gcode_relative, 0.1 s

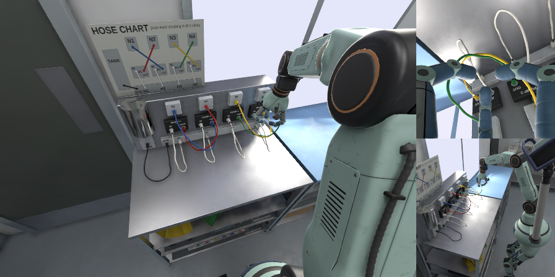R 501 -189 268, 16 1 -99, 85 51 14, 28, tips 0 -22 133, 19 11 133, -19 11 133. Base. Head -15 45. Camera 50 189 696, 68 -18 -71, -26 -97 0

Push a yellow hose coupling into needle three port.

G91 G1 X-22.9 Y-8.6 Z-4.4 A0.0 B0.3 C0.0 S28.2
